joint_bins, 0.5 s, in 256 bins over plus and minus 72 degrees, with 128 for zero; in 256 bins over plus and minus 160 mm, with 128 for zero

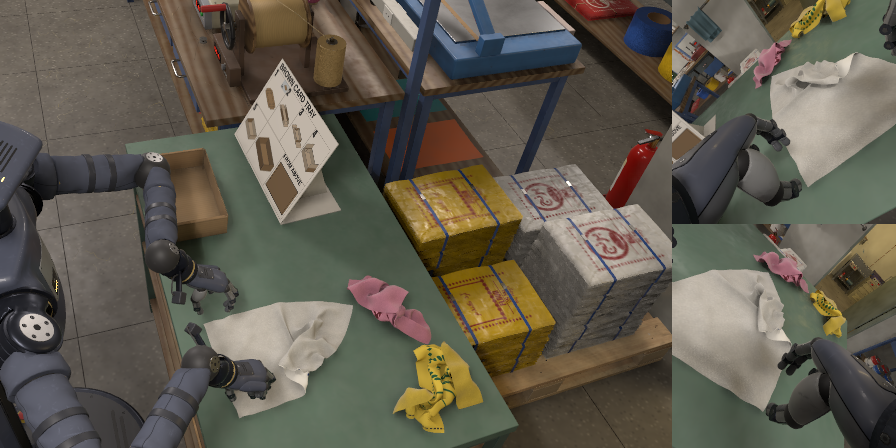R joints 56 76 -67 128 49 -62 53, 467 -288 915, 0 0 -100, 99 11 0, 48, tips 15 15 125, 24 78 125, 6 78 125, -10 41 66, -22 39 59. L joints 73 13 -86 114 37 -98 91, 454 -53 921, 1 -1 -100, -100 6 -1, 48, tips 15 -15 124, 24 -78 125, 7 -78 125, -10 -40 66, -22 -39 60. Torso joints 678. Base. Camera 226 -1037 2270, 33 62 -72, 93 -36 11

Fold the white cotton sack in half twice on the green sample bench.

127 131 128 130 127 131 127 130 128 128 128 128 128 128 128 128 128 128 128 128 128 128 128 127 125 127 128 127 124 132 127 128 128 128 128 128 128 128 128 128 128 128 128 128 128 128 128 128 128 128
